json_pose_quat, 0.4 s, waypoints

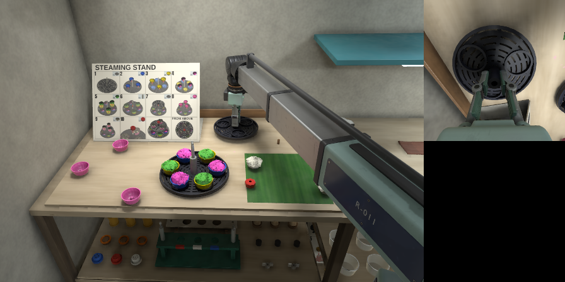R 623 -732 859, 0 0 -100, -16 99 0, 23. Base. Camera 272 268 1456, 35 -76 -55, -91 -40 -3
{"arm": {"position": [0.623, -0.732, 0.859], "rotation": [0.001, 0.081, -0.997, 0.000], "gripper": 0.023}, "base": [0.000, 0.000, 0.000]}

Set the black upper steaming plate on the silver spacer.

{"arm": {"position": [0.639, -0.597, 0.961], "rotation": [0.001, -0.160, -0.987, 0.001], "gripper": 0.007}}
